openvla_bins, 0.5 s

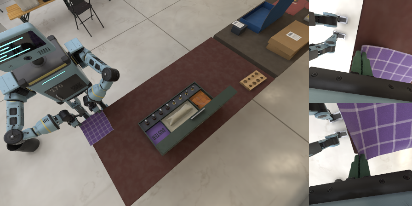R -668 190 1311, 9 45 89, 60 69 -40, 2. L -512 76 1353, 8 45 89, 60 69 -40, 2. Base. Camera 2036, -9 -45 -89

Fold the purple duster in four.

139 143 121 150 112 134 0 140 142 120 150 112 134 1 128 128 128
